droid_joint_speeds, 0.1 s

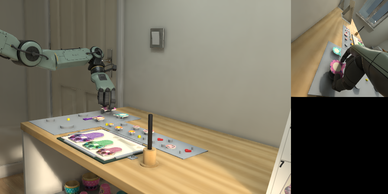R joints 11 60 33 -36 -106 107, 728 -256 826, 0 -1 -100, -56 -83 0, 31, tips 21 22 131, 22 90 132, 8 54 76, -14 51 68. Torso joints 525. Camera -414 -1090 1140, 86 48 -18, 49 -87 3

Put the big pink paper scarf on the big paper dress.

[0.09, -0.38, 0.80, -0.12, -0.18, -0.48, 0.86, 0.000, 0.000, 0.000, 0.000, 0.000, 0.000, 0.000, 0.000, 0.000, 0.000, 0.000, 0.000, 0.000]
